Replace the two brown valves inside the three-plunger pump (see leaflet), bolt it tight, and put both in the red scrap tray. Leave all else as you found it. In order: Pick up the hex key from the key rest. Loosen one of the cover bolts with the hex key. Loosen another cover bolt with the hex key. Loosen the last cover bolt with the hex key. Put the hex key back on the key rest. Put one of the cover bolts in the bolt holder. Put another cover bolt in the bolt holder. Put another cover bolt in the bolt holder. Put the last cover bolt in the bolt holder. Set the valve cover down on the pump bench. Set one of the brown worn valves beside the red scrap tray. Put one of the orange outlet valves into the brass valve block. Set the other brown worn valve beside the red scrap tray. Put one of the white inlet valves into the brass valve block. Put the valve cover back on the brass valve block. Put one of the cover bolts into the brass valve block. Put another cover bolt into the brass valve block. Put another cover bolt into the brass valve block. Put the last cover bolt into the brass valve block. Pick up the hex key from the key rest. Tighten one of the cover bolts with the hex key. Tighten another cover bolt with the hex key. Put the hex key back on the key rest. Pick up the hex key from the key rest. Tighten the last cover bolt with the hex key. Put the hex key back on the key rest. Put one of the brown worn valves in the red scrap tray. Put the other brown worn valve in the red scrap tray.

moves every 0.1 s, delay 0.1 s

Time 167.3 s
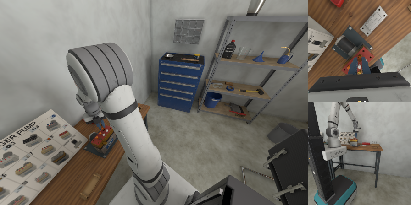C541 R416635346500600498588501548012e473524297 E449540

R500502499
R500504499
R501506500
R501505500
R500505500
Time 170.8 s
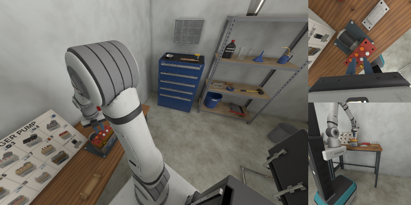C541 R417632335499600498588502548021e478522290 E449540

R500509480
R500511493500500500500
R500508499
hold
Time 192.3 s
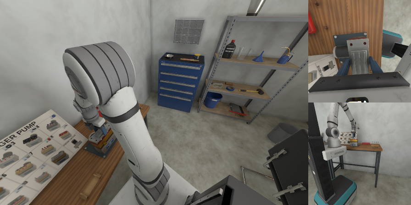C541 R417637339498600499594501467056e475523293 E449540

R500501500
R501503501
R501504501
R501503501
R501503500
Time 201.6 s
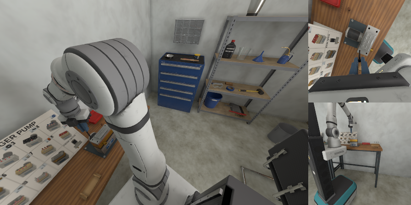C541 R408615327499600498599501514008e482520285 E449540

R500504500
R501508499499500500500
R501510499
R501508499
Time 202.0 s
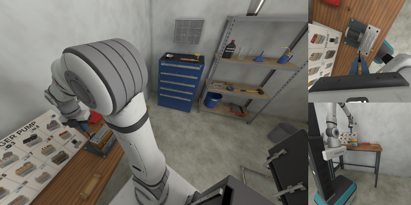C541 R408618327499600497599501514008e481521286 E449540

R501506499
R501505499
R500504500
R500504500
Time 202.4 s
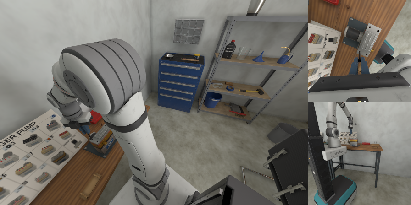C541 R408620327499600497599501514008e480521286 E449540

R500503500
R500503500
R500502500
hold
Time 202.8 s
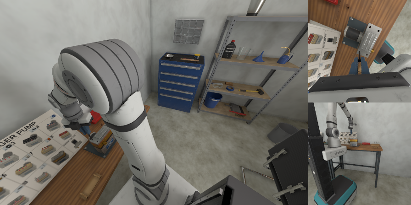C541 R408621327499600497599501514008e480521286 E449540

hold
hold
R500503500
R499506500
R499508500
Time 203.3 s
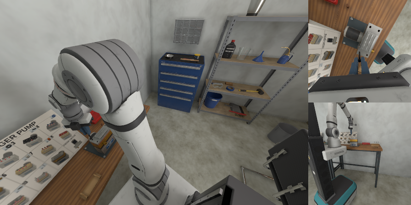C541 R408623327499600497599501514008e479521287 E449540

R500507500
R501506499
R501504500
R501502500
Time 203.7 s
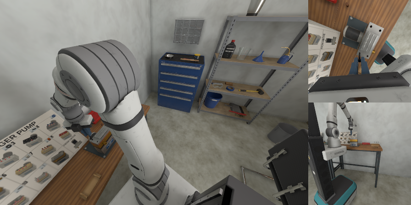C541 R408625327499600497599501514008e478521287 E449540

hold
hold
hold
R499507500
R499513500
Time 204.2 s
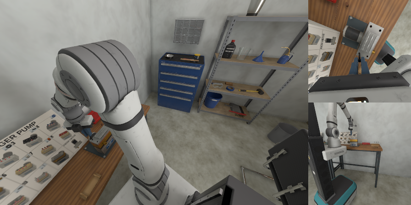C541 R408625327499600497599501514008e478521287 E449540

R500516500
R501514500
R501512499
R500509499
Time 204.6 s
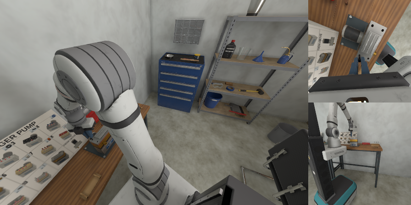C541 R408632327499600497599501514008e475522289 E449540

R500507500
R500505500
R500503500
R500501500
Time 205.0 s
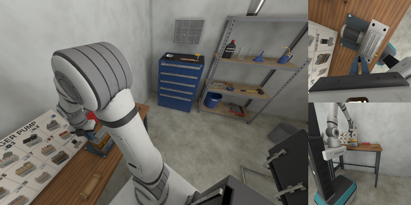C541 R408634327499600497599501514008e473523290 E449540

hold
hold
R500504500
R501508500
R500509500
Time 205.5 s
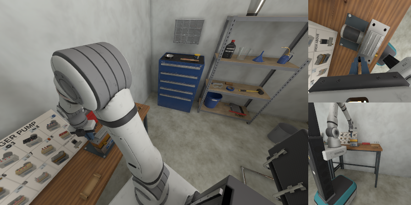C541 R408635327499600497599501514008e473523290 E449540

R500506500500502500500
R500504500500513500500
R501503500500527500500
R501502500500540500500
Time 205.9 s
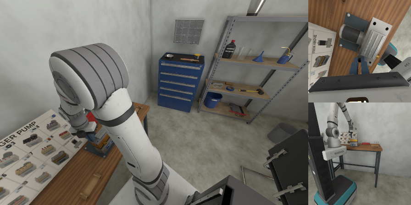C541 R408638327499600497600502503008e472523291 E449540

R500502501500548500500
R500502501500552500500
R500502501500550500500
R500502501500533500500
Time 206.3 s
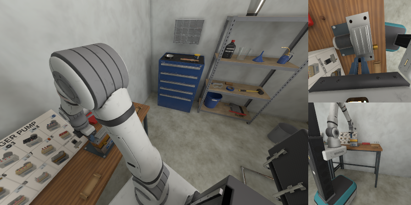C541 R408638328497600498581502441008e472523291 E449540

R501502501500514500500
hold
R501502501500501500500
hold
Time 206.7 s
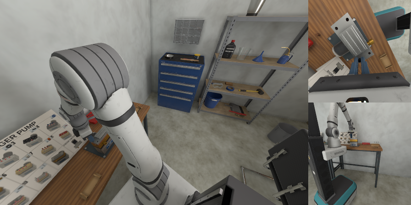C541 R408638328496600499567502426008e472523291 E449540

hold
R500500500
hold
hold
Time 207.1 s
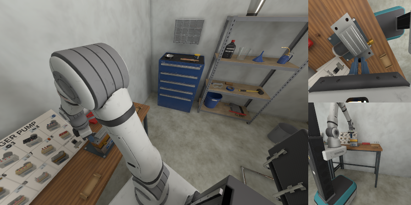C541 R408638327497600499567502426008e472523291 E449540

hold
R500500500500500500515
R500500500500500500512
hold
hold
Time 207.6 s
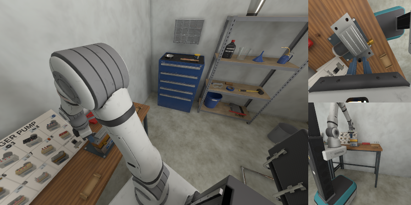C541 R408638327497600499567501426020e472523291 E449540

R500496501
R501487504
R503480514500498500500
R507477533500496500500
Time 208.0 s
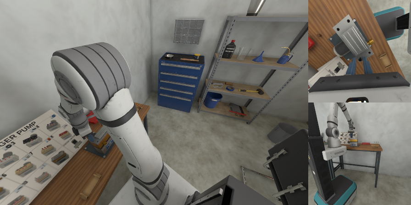C541 R408633330496600499567502426020e474522290 E449540

R512481550500494500500
R516489560500493500500
R518497563500492499500
R517501565501492499500
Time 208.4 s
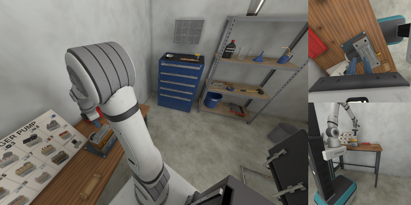C541 R414628352497600498574501433020e474524298 E449540

R515504566501492499500
R514505565501492500500
R514507565501492500500
R514508566501492500500
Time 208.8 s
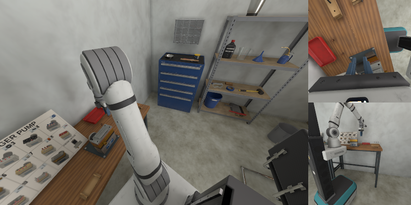C541 R420630378497600498581501441020e470529312 E449540

R514510566501492499500
R514511567501492499500
R514513568501492500500
R514516569501492500500
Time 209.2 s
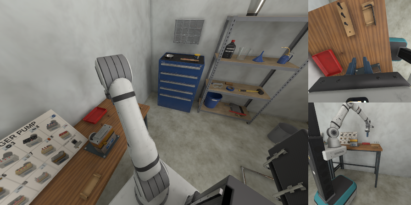C541 R426634404498600498587501451020e467539330 E449540

R512520565501493500500
R510525555501494500500
R508527541501495500500
R505525524
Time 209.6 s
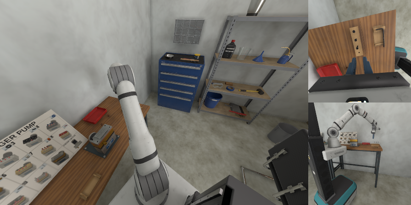C541 R430644428498600498591501459020e466554346 E449540

R502519511
R500510503
hold
hold
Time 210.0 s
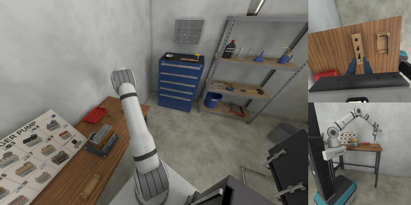C541 R431648430498600499591501459020e465558349 E449540

hold
hold
R499506498
R498513498
R498515498
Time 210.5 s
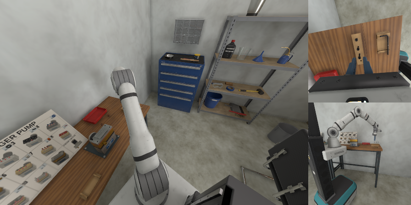C541 R430649429498600499591501459020e465558350 E449540

R499511500
R500507500
R500505500
hold
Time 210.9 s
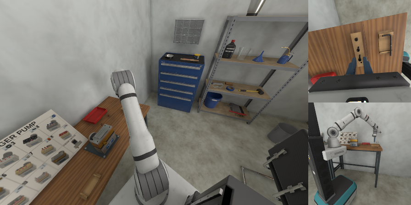C541 R430654429498600499591502459020e464559351 E449540

hold
hold
R500500500500499500480
hold
hold
